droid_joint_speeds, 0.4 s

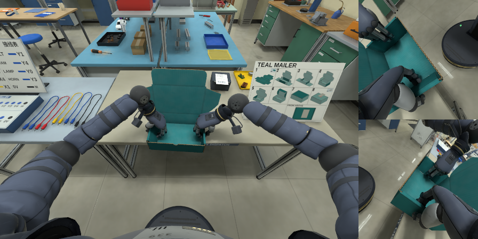R joints 55 41 -67 98 89 -64 -44, 481 -93 47, 0 0 -100, 0 100 0, 4, tips 15 36 124, 22 55 123, 6 56 123, -10 44 55, -22 42 51. L joints 47 30 -51 98 63 -96 -41, 487 148 41, 1 41 -91, 1 91 41, 30, tips 16 -32 123, 24 -77 125, 6 -78 125, -10 -40 64, -21 -40 58. Torso joints 680. Base. Head 2 50. Camera 125 3 587, 64 3 -77, 4 -100 0

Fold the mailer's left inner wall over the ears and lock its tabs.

[0.00, 0.00, 0.00, 0.00, 0.00, 0.00, 0.00, 1.00, 0.000, -0.008, 0.005, 0.001, 0.003, 0.003, 0.000, 0.000, 0.000, 0.000, 0.000, 0.000, 0.000, 0.000, 0.000, 0.00, 0.00, 0.00, 0.00, 0.00, 0.00, 0.00, 0.85, 0.002, -0.012, -0.003, 0.002, 0.004, 0.002, 0.000, 0.006, 0.000, 0.000, -0.002, -0.001, 0.002, 0.000, -0.005, 0.000, 0.000, 0.000, 0.000, 0.00, 0.00]
